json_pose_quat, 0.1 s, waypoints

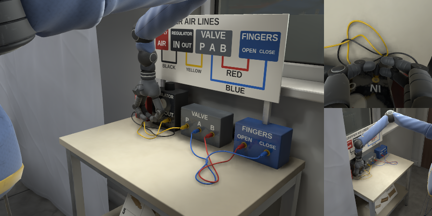R 846 -92 38, 3 0 -100, 31 95 1, 11, tips 0 -18 159, 15 17 161, -15 15 160. Camera -191 -627 447, 87 40 -29, 42 -91 -1
{"arm": {"position": [0.846, -0.092, 0.038], "rotation": [0.016, 0.155, 0.988, 0.003], "gripper": 0.011, "thumb": [0.000, -0.018, 0.159], "index": [0.015, 0.017, 0.161], "middle": [-0.015, 0.015, 0.160]}}

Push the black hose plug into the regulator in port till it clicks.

{"arm": {"position": [0.847, -0.092, 0.038], "gripper": 0.009, "thumb": [0.000, -0.020, 0.159], "index": [0.015, 0.008, 0.160], "middle": [-0.015, 0.015, 0.159]}}
